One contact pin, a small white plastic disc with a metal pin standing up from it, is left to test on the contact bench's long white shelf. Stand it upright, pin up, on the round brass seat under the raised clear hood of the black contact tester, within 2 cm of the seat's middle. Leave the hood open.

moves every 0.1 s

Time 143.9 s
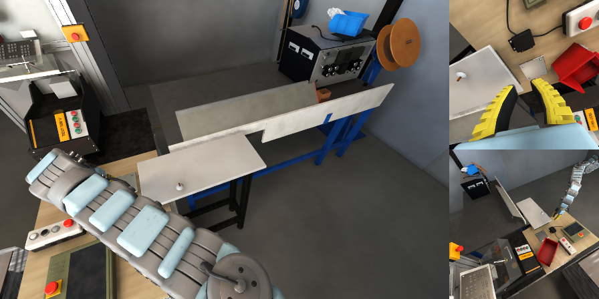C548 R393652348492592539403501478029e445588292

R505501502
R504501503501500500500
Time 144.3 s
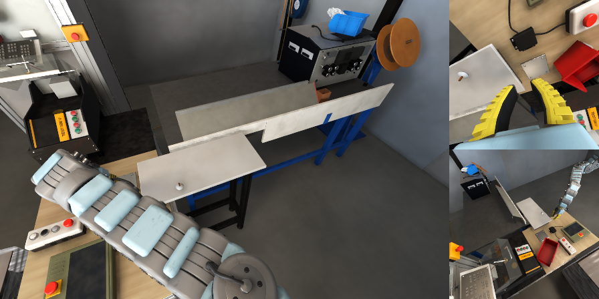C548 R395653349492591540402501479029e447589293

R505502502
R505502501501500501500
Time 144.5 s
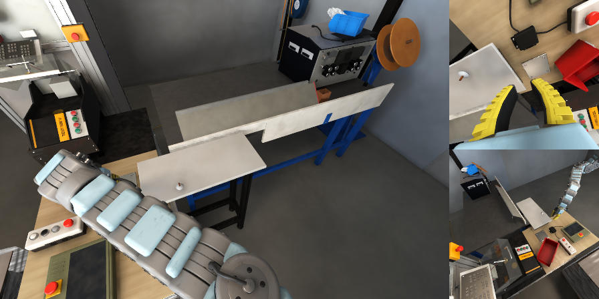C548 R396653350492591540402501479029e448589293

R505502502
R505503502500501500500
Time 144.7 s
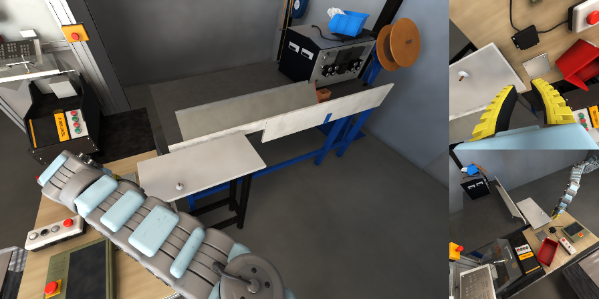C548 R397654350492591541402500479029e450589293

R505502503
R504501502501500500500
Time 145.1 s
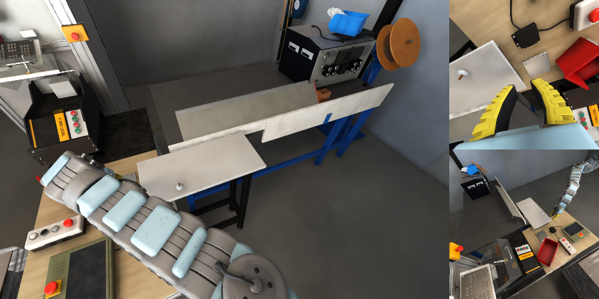C548 R396654351491590542402500478029e451589293

R498497502502499501500
R509503503501502500500
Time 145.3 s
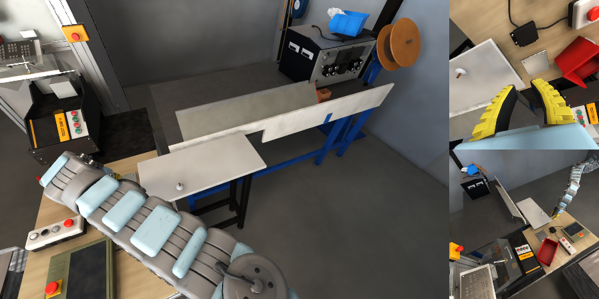C548 R397653352490589544402500478029e451589292

R519510504500504499500
R521510505501503500500e495564471
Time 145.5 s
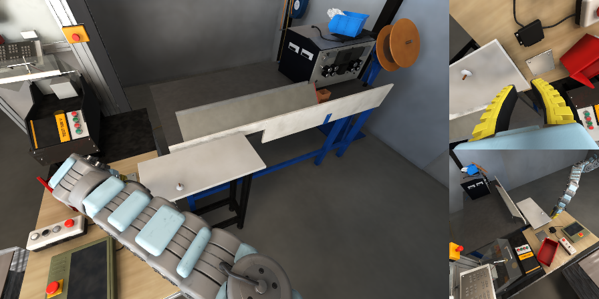C547 R401658353493590544402501481029e452591293

R521507506503502501500e484583457
R533508505503505501500e482580452
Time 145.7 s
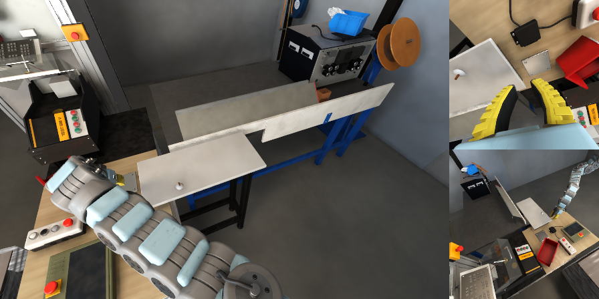C548 R397655352489588545403500477029e451597290

R552509512504509500500e487566453
R567520514504511499500e488564452
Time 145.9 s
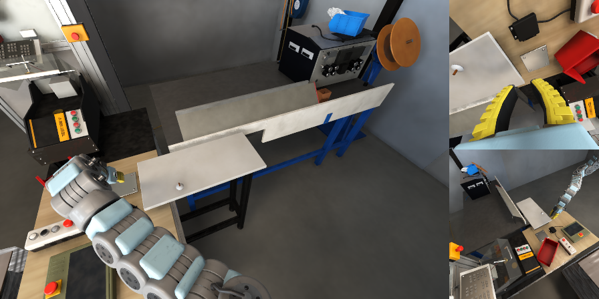C547 R399653355487587548403498477029e449604286

R579530511504512498500e489563451
R585535510505512498500
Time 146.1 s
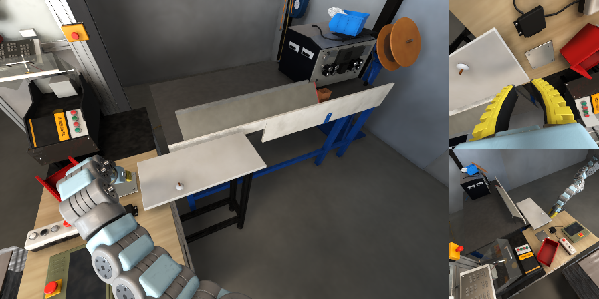C548 R406654357487585551402497481029e447611280

R590538508507511497500
R590537506509511497500
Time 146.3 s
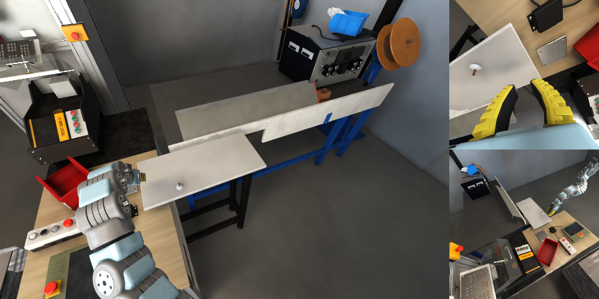C548 R419659359490583555401497486029e447619274

R584533504511510497500
R573527503511508498500
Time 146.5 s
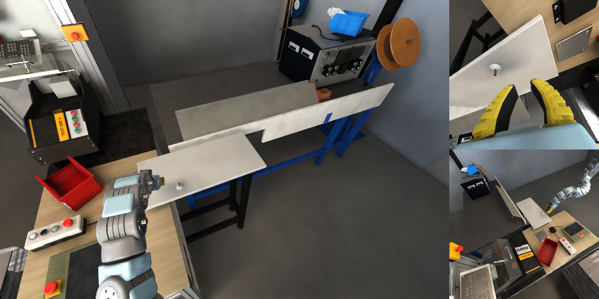C548 R436666359494579561400499491029e448626266

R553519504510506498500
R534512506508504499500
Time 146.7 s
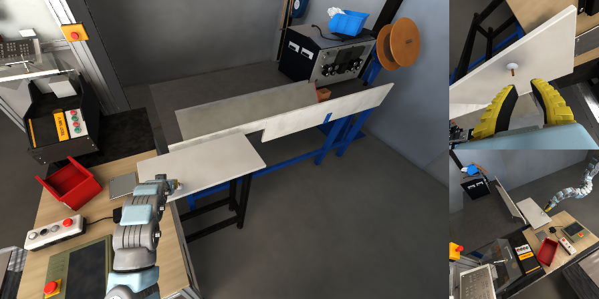C548 R446669360496575567400499494029e450631261

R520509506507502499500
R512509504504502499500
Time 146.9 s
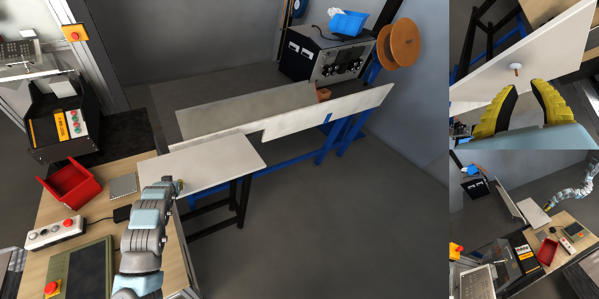C548 R450671361497572569400500496029e452634260

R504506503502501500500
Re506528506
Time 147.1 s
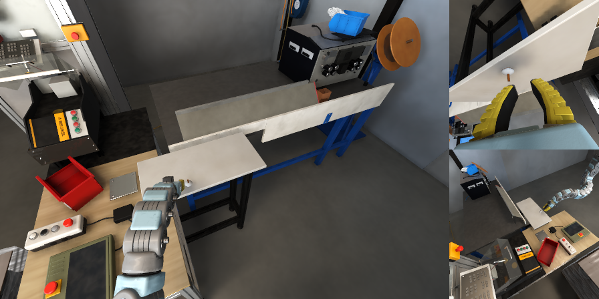C548 R450673362497571570400500496029e453636260

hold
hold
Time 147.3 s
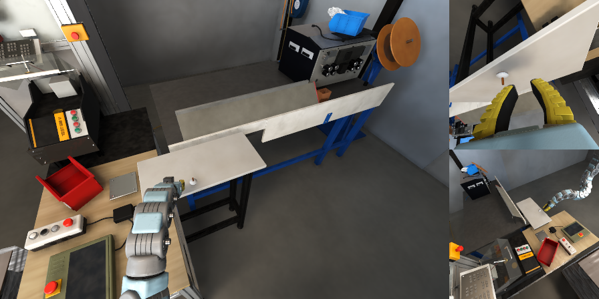C548 R450672362497571571400500496029e454642261

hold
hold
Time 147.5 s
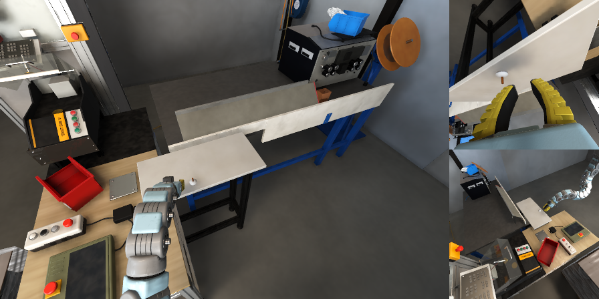C548 R450672362497571570400500496029e454642261

hold
hold
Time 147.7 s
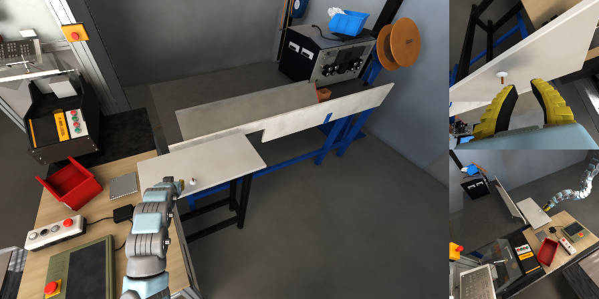C548 R450672362497571570400500496029e454642261

R509502505
R518504509
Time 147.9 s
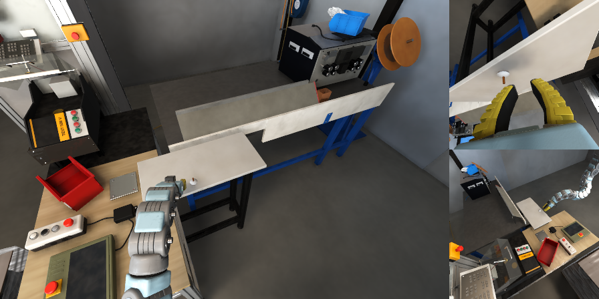C548 R453673363497571570400500496029e455643262

R526505513
R528506515
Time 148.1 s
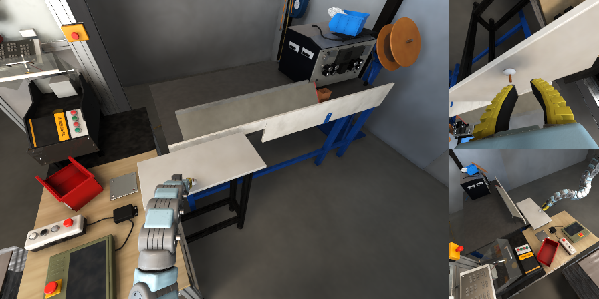C548 R459674366497571570400500496029e458643265

R525505513
R517503508
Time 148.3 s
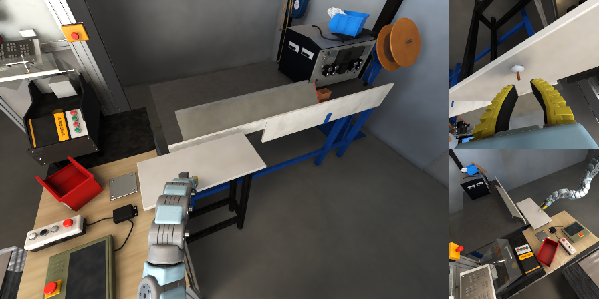C548 R464675369497571570400500496029e462645268

R508502503
hold
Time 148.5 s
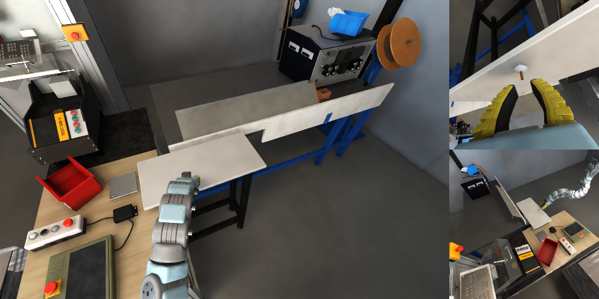C548 R465676369497571570400500496029e463645268

hold
hold
hold
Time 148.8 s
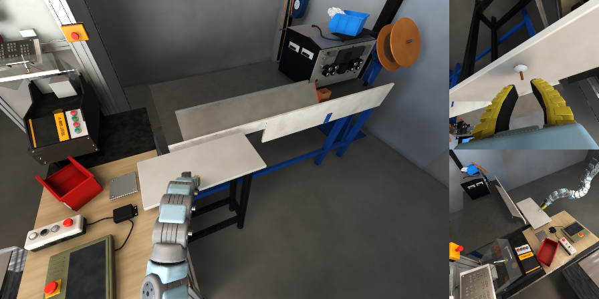C548 R465676369497571570400500496029e463645268

R500507506
R501514513
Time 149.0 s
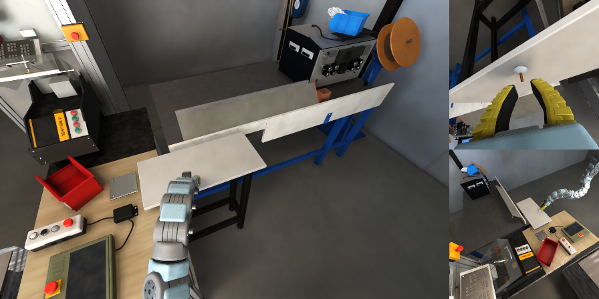C548 R465678371497571570400500496029e464646269

R501516515
R500517513
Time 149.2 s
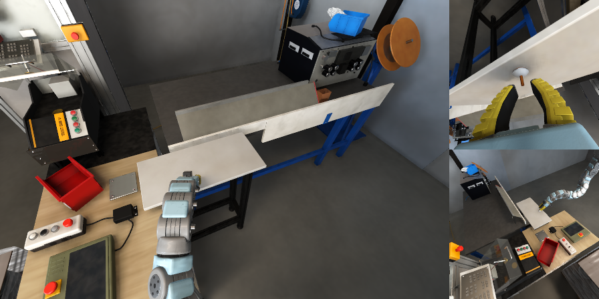C548 R465682374498571570400500496029e466647272

R500512509
R501507506
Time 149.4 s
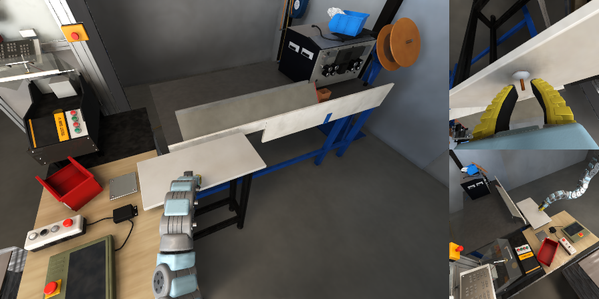C548 R465684376498571570400500496029e468648274

hold
hold
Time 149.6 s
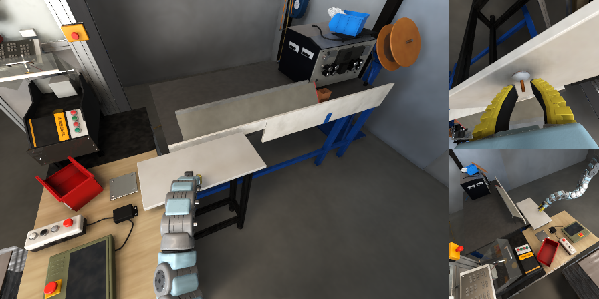C548 R465684377497571570400500496029e469649275

hold
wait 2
R500500500500500500470
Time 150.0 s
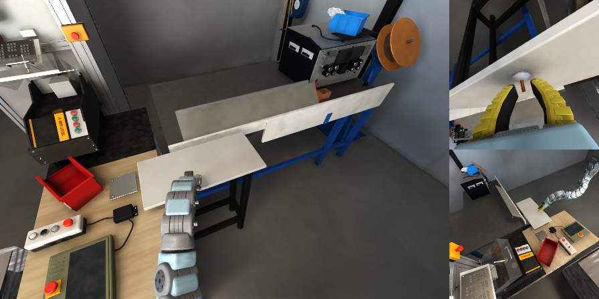C548 R465684377497571570400500496029e469649275

hold
hold
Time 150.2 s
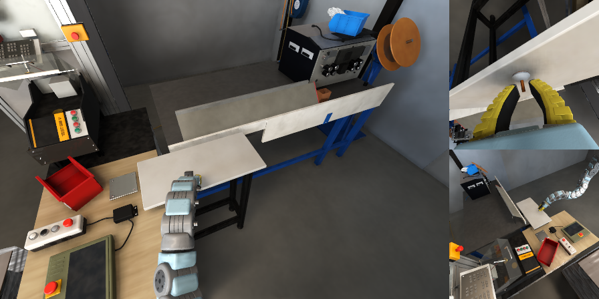C548 R465684377497571570400500496015e469649275

hold
hold
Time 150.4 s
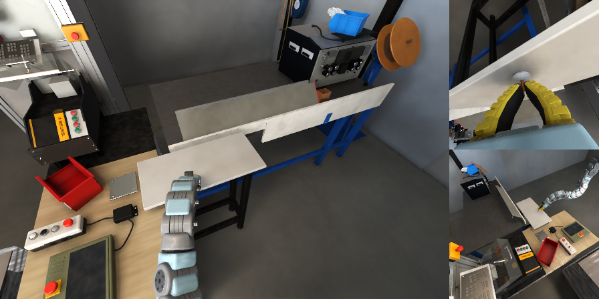C548 R465684377497571570400500496002e469648274

hold
hold
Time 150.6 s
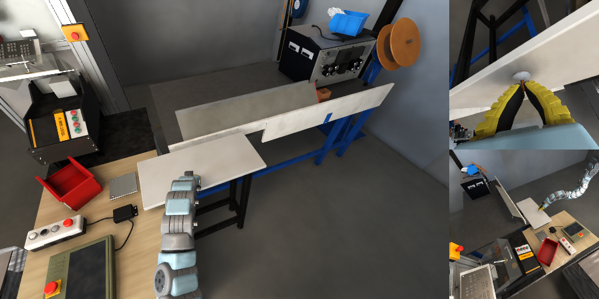C548 R465684377497571570400500496002e469648275

hold
R499491500
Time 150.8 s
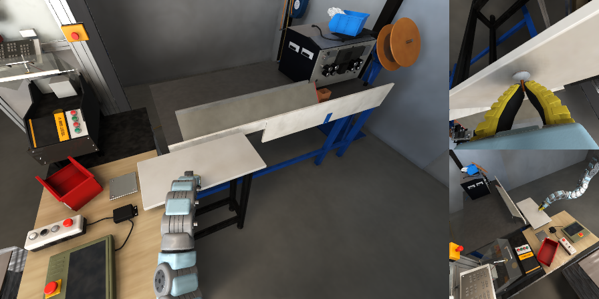C548 R465684376497571570400500496002e469648275

R498479500500501500500
R497466502500502500500
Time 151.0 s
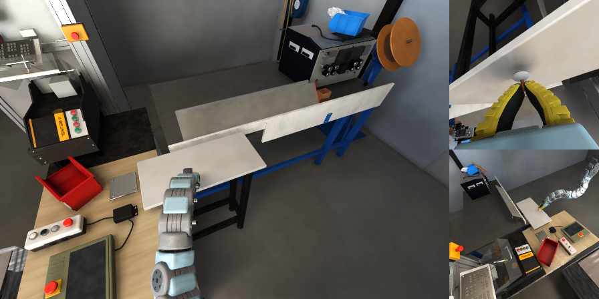C548 R465677377497571571400499497002e467646275

R495458502500502499500e488474507
R492452503500504499500
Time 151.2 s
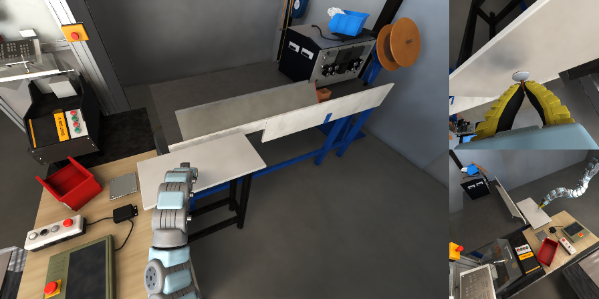C548 R463668377499571571400500499002e465641276

R489450504500505500500
R487450504499506500500
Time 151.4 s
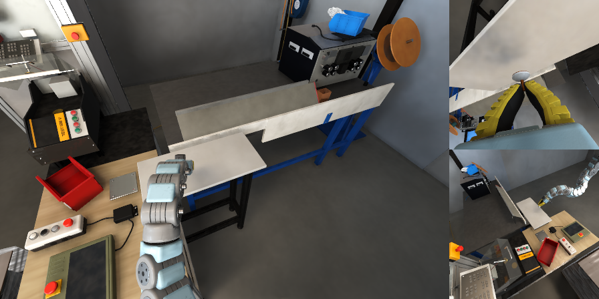C548 R462659378501570571400500502002e462634278

R485452503499507500500
R483451503500508500500
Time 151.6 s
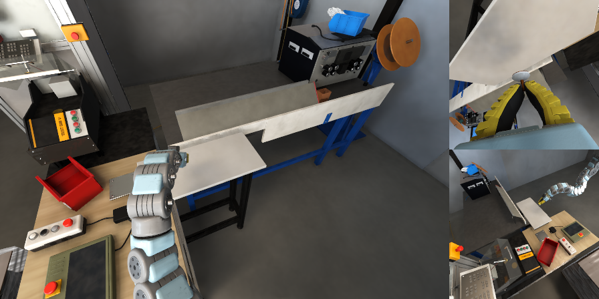C548 R457646378505571571400500508002e458628281

R483453502499508500500
R485457502500507500500
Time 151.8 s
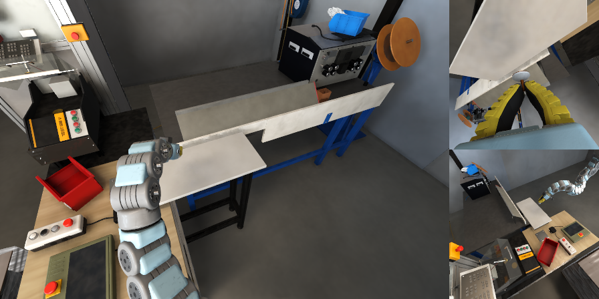C548 R453636379509571570401500514002e454621284

R487462501500506500500
R489471500500505499500
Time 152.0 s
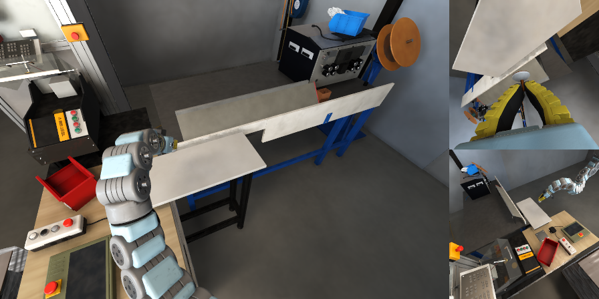C548 R451628379513571570402500518002e452615286

R491477500500504500500
R495485500
